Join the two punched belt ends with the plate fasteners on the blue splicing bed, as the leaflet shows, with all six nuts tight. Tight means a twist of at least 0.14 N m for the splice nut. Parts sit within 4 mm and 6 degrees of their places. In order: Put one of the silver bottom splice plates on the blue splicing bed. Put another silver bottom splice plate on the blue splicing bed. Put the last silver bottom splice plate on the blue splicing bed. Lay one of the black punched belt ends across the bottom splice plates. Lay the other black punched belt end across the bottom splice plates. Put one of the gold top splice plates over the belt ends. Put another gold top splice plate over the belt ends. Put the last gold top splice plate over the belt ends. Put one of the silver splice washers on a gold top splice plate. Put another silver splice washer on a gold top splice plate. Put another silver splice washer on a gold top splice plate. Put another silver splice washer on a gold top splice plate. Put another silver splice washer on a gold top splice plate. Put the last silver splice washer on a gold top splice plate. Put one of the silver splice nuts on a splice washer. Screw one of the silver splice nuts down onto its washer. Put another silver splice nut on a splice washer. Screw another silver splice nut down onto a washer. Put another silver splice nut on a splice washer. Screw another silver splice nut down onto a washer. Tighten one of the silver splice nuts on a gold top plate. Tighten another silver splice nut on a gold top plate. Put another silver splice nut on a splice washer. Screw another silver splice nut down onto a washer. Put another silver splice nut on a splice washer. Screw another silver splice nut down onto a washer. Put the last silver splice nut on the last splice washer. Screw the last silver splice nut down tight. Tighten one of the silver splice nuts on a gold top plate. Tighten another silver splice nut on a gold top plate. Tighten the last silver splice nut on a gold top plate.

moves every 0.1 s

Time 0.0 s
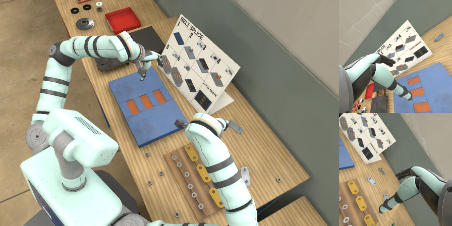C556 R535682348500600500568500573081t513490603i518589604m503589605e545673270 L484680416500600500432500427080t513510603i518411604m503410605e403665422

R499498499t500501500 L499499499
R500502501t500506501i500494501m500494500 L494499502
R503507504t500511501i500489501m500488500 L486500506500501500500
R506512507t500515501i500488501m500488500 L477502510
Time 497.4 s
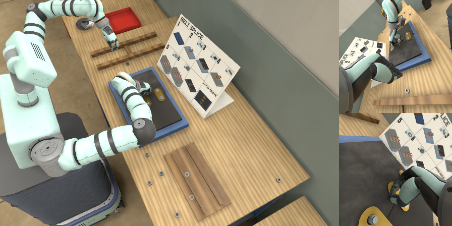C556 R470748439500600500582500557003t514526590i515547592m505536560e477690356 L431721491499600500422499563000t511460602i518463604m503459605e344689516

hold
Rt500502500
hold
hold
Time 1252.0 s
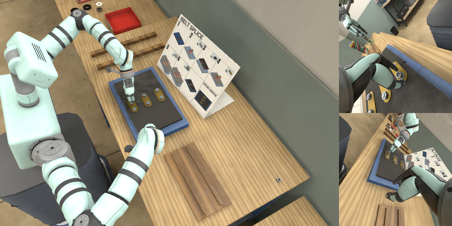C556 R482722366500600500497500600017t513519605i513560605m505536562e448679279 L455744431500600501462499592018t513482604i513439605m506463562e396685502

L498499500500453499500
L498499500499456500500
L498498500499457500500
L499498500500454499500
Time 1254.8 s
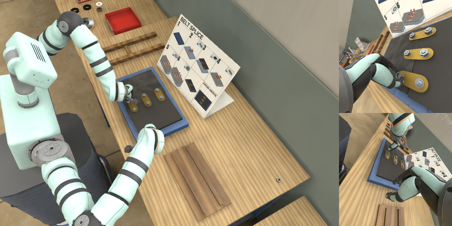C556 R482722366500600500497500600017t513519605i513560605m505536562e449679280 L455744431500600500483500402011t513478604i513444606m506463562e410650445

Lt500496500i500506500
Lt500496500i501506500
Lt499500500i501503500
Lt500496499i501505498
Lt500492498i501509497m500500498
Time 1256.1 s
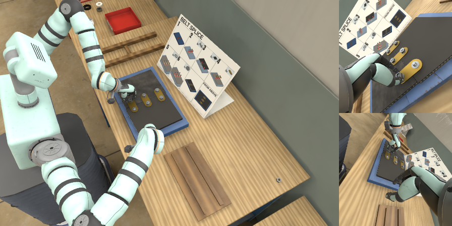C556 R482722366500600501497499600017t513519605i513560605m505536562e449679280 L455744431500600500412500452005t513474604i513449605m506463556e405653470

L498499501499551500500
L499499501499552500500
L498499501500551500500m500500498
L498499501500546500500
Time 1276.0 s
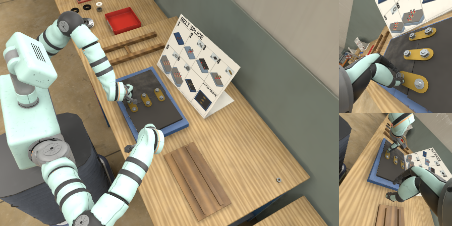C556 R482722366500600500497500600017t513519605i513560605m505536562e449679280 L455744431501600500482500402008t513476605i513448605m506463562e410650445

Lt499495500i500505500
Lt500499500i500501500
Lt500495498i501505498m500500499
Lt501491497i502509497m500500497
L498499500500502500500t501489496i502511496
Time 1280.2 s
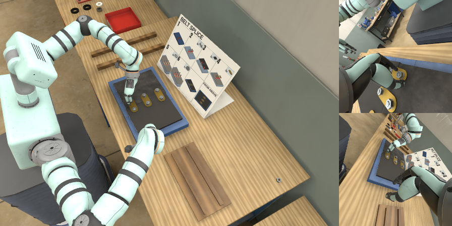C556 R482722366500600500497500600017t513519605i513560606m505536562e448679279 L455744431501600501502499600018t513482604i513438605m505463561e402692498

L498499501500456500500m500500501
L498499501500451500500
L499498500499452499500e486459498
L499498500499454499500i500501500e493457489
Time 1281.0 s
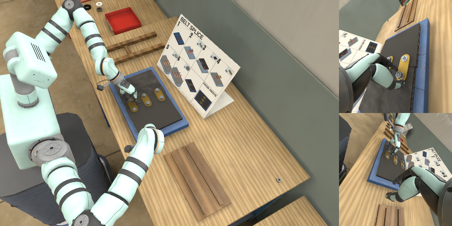C556 R482722366500600500497500600017t513519605i513560605m505536562e449679280 L455745431499600499402499519018t513482604i513439605m505463562e396669495

L499498500501449499500
L499498499501449499500
L499498499501448499500e524470441
L499498500501448500500e519469434
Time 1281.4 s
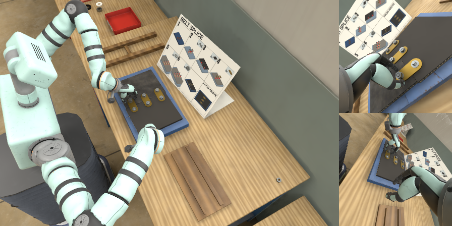C556 R482722366500600500497500600017t513519605i513560605m505536562e449679280 L455745431500600498417499444018t513482604i513439605m505463562e406659477

L499498501502448500500
L499498501502449500500
L499498501501457500500
L499498500501468501500e502492458
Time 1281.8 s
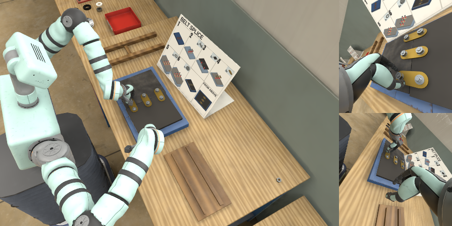C556 R482722366500600500497500600017t513519605i513560605m505536562e449679280 L455745431501600499467500406018t513482604i513439605m505463562e411652453

L499498500500482500500e499493468
L499497500500494500500
L498498500
hold
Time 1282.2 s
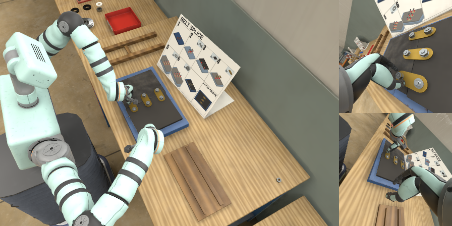C556 R482722366500600500497500600017t513519605i513560605m505536562e449679280 L455744431500600500483500402018t513482604i513439605m505463562e410650445

hold
hold
Lt500496500i500505500
hold
Li500505500
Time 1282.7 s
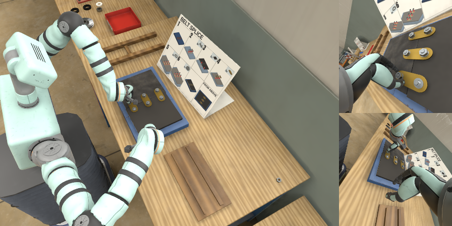C556 R482722366500600500497500600017t513519605i513560605m505536562e449679280 L455744431500600500482500402014t513480604i513442605m505463562e411650445

Lt500497500i500505500
Lt500497500i500505500
Lt500497500i500506500
Lt500497500i500506500
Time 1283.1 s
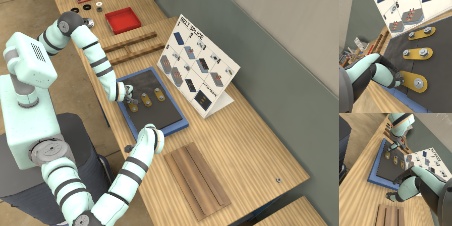C556 R482722366500600500497500600017t513519605i513560605m505536562e449679280 L455744431500600500482500402008t513476604i513448606m505463562e411650445

Lt500497500i500501499
Lt499500500i500503499
Lt500496499i501507498
Lt501492498i502511497m500500497
Lt501490497i502513496
L498499500500505500500i502512496
L498499500500517500500t501490497m500500497
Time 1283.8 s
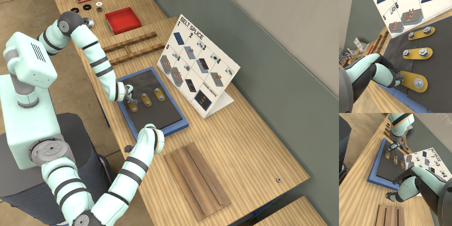C556 R482722366500600500497500600017t513519605i513560605m505536562e449679280 L455745431500600500479500402005t513475604i513450605m505463560e410650446

L499498501500530500500
L499498501500541499500i502512496
L498499501500548499500m500500497
L498499501500551500500e490516560
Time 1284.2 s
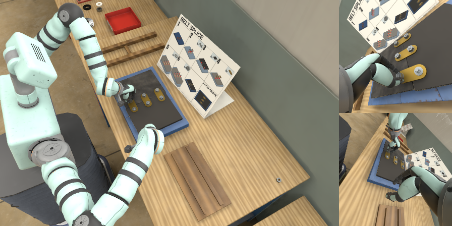C556 R482722366500600501497499600017t513519605i513560605m505536562e449679280 L455745431500600500428500430006t514475604i513450605m505463557e407650461

L498498500500552500500e487523564
L498498501500551500500t499490497m500500498e482525560
L498498501499551500500e478525552
L498499501499551500500e478521541
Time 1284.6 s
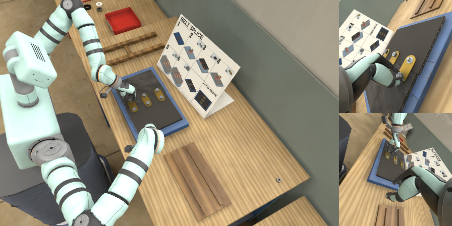C556 R482722366500600501497499600017t513519605i513560605m505536562e449679279 L455744431500600501400500501006t514475604i513450606m505463554e400660485

L498499501499548500500e482510525
L498498502499540500500e490496506
L499498502499534500500e496496501
L500498501500532499500e499523517
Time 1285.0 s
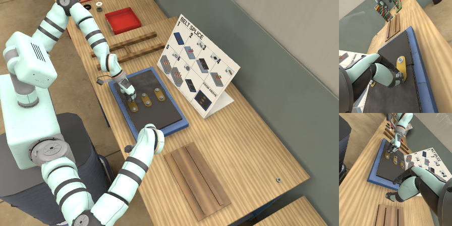C556 R482722366500600501497499600017t513519605i513560605m505536562e448679279 L455744431500600501420499561005t514474604i513449606m505463554e394660491

L500499502500537499500e502552530
L500498503499544501500
L500498502499549501500
L499499501499550501500
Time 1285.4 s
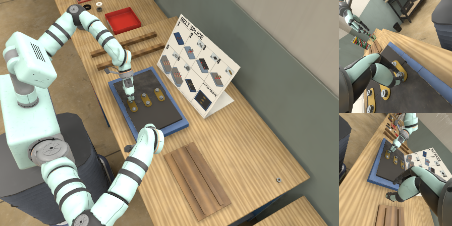C556 R482722366500600500497500600017t513519605i513560606m505536562e449679280 L455744431500600502463499593005t514474604i513449606m505463554e397682500

L499498501499543501500
L499498500499533500500t498492498m500499499
L499498501499519500500e512514492
Le505509497
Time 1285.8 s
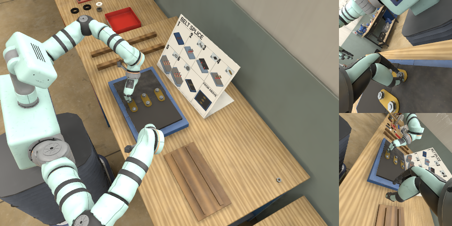C556 R482722366500600500497500600017t513519605i513560605m505536562e449679280 L455744431501600500522500598005t514474604i513449606m505462553e404691497

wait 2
Lt499494498i502511496
L499499501t500498499i501504499
Lt500501500i500499500
L499499501t500501500
Lt500502500i500498500
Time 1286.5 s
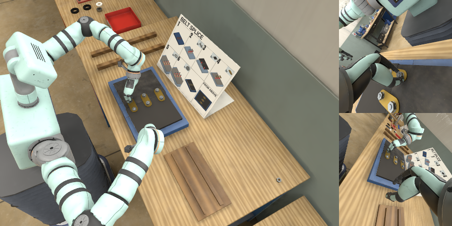C556 R482722366500600500497500600017t513519605i513560605m505536562e449679280 L455744431501600500523500597008t514475604i513447606m505462553e405692496

Lt500503500i500498500
Lt500505500i500495499m500500501
Lt499507500i499492499m500502503
Lt499505500m500501506
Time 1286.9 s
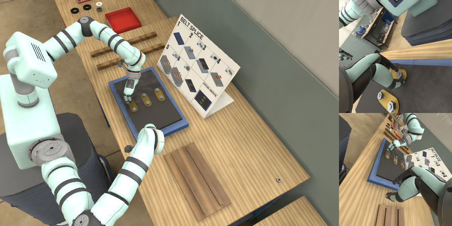C556 R482722366500600500497500600017t513519605i513560605m505536562e449679279 L455744431501600500522500597016t513481604i513441605m505463555e405692496

Li499496500m500501506
L499499501500499500500i500499500m500500505
L499499501500489500500m500500504
L498498500500477500500m500500502
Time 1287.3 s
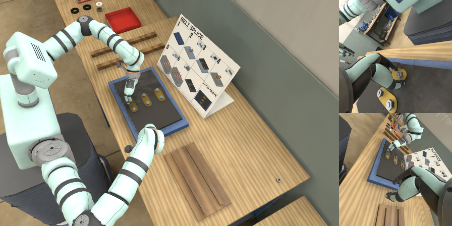C556 R482722366500600500497500600017t513519605i513560605m505536562e448679279 L455745431500600500510500599019t513482604i513438605m505463561e403692497

L498498500500464500500i500501500m500500502
L499498501500454500500e479474511
L499498501500450499500
L499498500500451499500
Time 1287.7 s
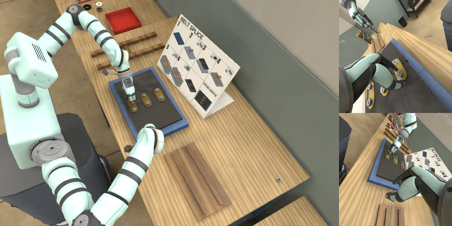C556 R482722366500600500497500600017t513519605i513560605m505536562e448680279 L455745431500600501444499583018t513482604i513439605m505463562e395680501

L498498499499456499500e496448479
L497498499499461500500e501462479
L497498500500462500500e506480483
L499500501500456499500e512491484
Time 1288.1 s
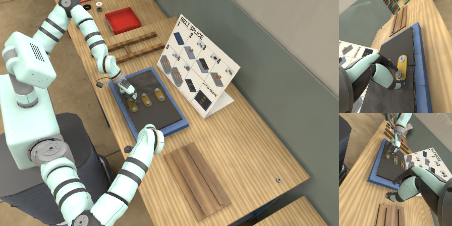C556 R482722366500600500497500600017t513519605i513560605m505536562e449679280 L454745431499600500410499543018t513482604i513439605m505463562e395664493

L501498501500451499500e519489475
L500498500501449499500e524484462
L499497499501448499500e524479450
L498498499501448500500e522478443
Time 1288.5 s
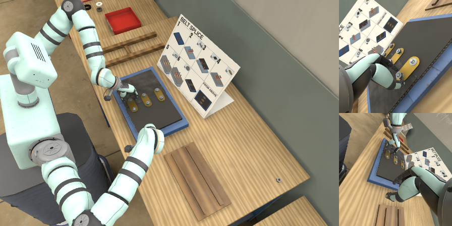C556 R482722366500600500497500600017t513519605i513560605m505536562e449679280 L455745431500600498409499459018t513482604i513439605m505463562e403657478

L499498500502449500500e518480439
L499498500502449500500
L498498500501449500500
L498497500501458500500
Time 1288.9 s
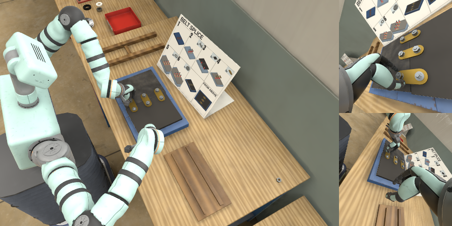C556 R482722366500600500497500600017t513519605i513560605m505536562e449679280 L455745431501600499462500408018t513482604i513439605m505463562e409650454

L498498500501469501500
L499498501501483501500e503501481
hold
hold
